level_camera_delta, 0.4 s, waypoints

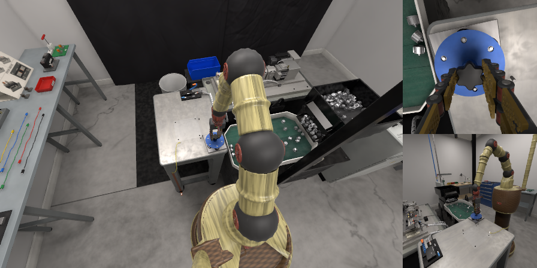R 97 944 567, 0 100 0, -99 0 -11, 38. Base. Camera 1039, 0 85 53, 100 0 0

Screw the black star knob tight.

R501501501501603500462 B500500500
